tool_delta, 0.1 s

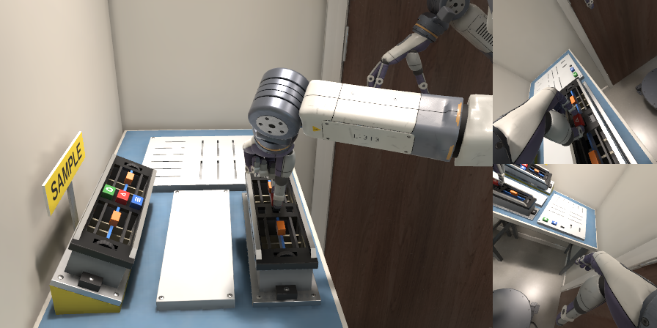R 360 333 1071, 9 98 -18, -97 13 20, 96, tips 15 -12 123, 21 106 124, 4 106 125, -13 107 122, -28 104 102. L 55 392 694, 0 100 0, 6 0 -100, 11, tips 15 -28 124, 15 -64 125, 6 -45 63, -10 -42 56, -22 -41 51. Base. Camera 470, 0 44 90, 100 -1 0

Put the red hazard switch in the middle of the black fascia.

R500500500 L500500503500500500489t501486496i502514496m500500500r500500500l501501501 B500500500
